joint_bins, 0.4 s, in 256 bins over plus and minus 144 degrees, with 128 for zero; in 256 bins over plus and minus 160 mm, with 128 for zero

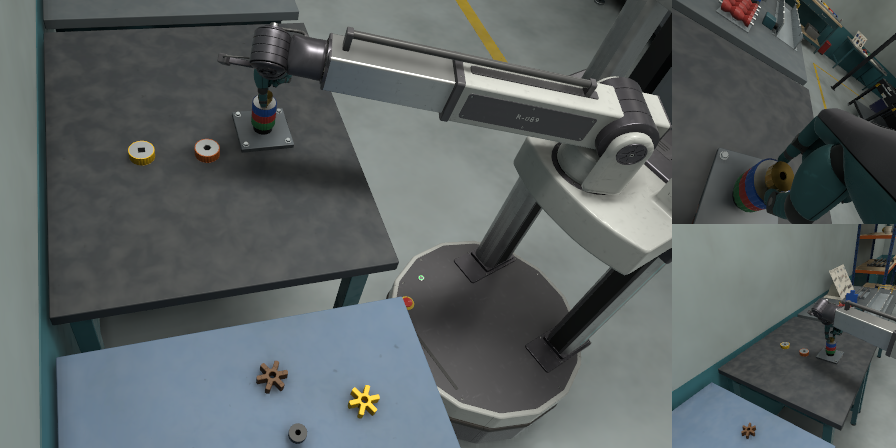R joints 35 94 213 -37 -95 91, 563 -491 111, 1 0 -100, -62 -78 0, 12, tips 13 23 123, 16 67 123, 7 32 72, -8 28 67, -17 30 58. Torso joints 615. Base. Camera 1112 387 1015, -43 -44 -78, -83 54 15

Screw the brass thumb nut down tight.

132 128 70 139 152 88 44 128 125 127 128 131 128 128 128 128 128 128 128 128 128 128 128 128 128 128
